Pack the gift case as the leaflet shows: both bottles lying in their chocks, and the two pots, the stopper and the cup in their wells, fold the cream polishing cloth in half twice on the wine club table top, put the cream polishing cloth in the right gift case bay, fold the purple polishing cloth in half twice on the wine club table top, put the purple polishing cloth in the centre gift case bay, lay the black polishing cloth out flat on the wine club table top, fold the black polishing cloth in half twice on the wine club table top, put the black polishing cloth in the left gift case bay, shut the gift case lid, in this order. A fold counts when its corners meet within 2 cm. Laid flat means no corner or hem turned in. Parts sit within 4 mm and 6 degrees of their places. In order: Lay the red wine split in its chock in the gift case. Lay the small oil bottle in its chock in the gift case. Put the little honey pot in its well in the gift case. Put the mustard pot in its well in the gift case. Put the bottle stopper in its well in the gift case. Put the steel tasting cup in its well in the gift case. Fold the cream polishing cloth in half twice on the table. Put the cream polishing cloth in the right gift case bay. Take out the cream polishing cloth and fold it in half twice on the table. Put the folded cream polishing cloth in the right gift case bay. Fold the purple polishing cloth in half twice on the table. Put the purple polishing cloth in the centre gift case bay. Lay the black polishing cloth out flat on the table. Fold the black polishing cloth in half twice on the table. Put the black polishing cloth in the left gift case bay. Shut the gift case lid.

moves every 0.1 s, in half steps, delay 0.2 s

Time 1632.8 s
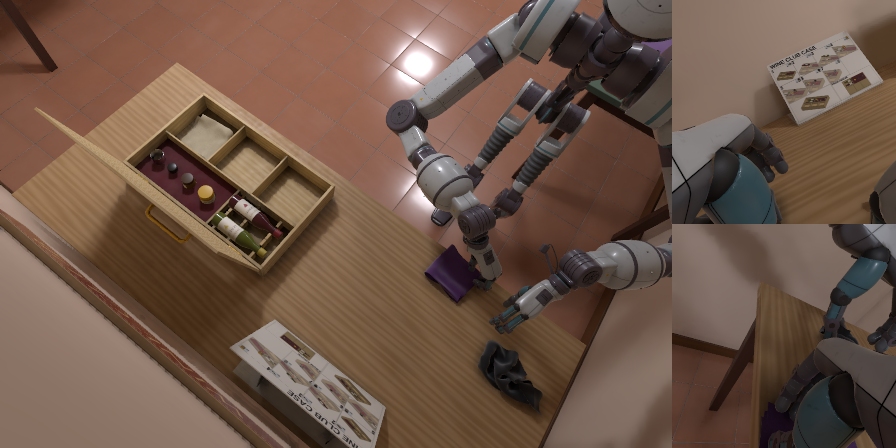C566 R643839357500600501549501413023t521536653i530580654m506580654e584804481 L650818320466593489563531572070t521487653i530397655m505397655e798790367

Rt501502500
R500506500t501506499i500497499m500498499
R500504500t501510498i500494499m500497499
Rt501510498
R502502499
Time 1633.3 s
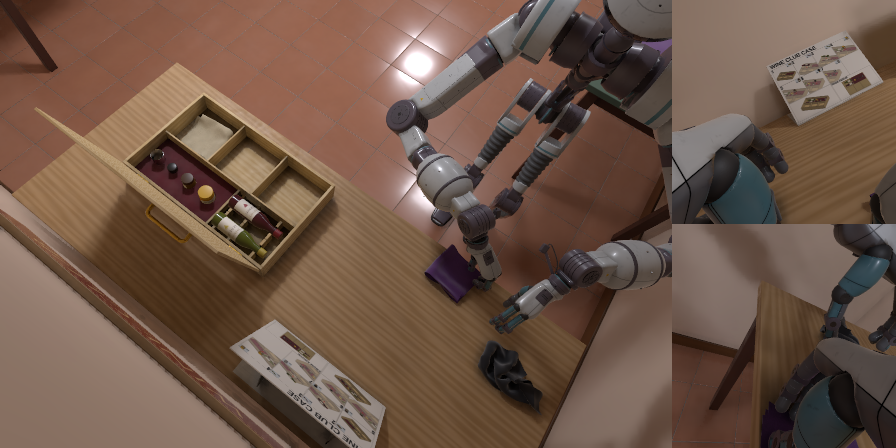C566 R642840357499600501549501413020t521539652i530579654m506579654e584804481 L650818320466593489563531572070t521487653i530397655m505397655e798790367

Rt500502500m500499500
R502502499t500499500i500501500
Rt500497501m500500501
Rt500496501i500502501
Ri500502501
Rt500496502i500502501
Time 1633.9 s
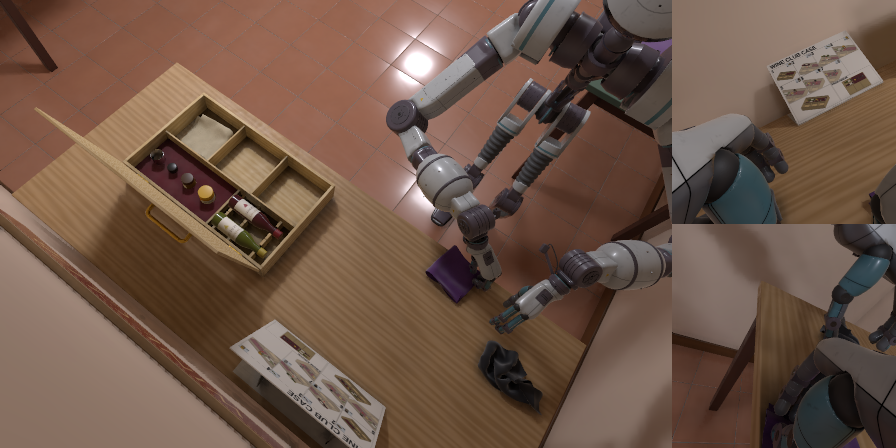C566 R643840357500600501549501413012t522544651i530576654m506577654e584804481 L650818320466593489563531572070t521487653i530397655m505397655e798790367

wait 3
R500504500497500500500m500499500
R502504499495500496500i500500501
R502504499495500496500t499500500i500499500m499500500
R502506496495500496500t500504499i500497499m500499500
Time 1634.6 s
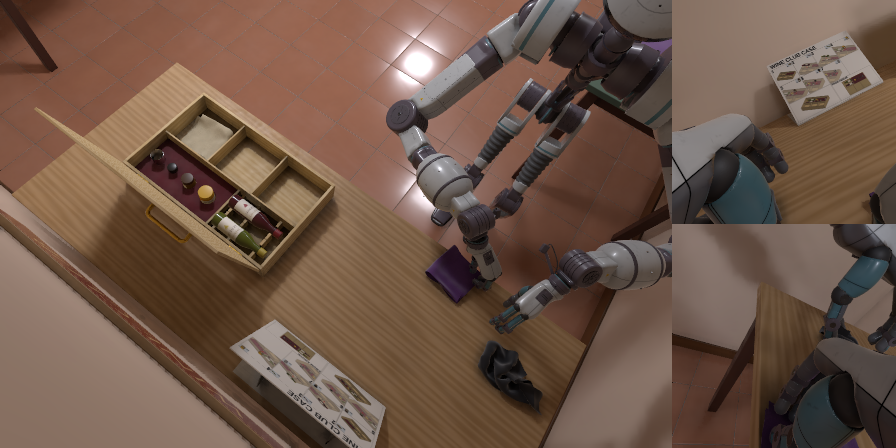C566 R643840357500600499549499413014t522543653i530577654m506577654e584804481 L650818320466593489563531572070t521487653i530397655m505397655e798790367

Rt500507498i500495498m500498499
R502506499497500500500t500505499i500497499
Ri500499500m500499500
hold
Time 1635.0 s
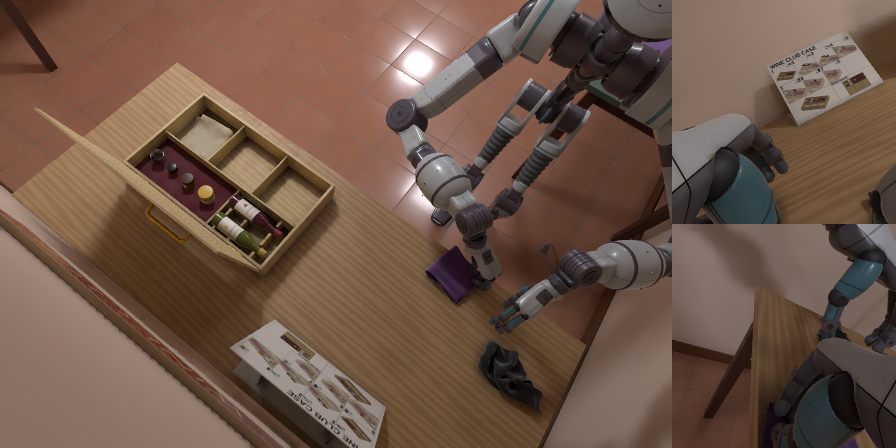C566 R643840357502600497549496413008t522547652i530573653m506575654e584805483 L650818320466593489563531572070t521487653i530397655m505397655e798790367

Rt500499500
Rt500498501i500501500
Rt500499500i501500500
R503496500t501507498i500495499m500497499
R503488500t502515495i500490497m500495498
R503478500t502518494i499488496m500494498
R502474499
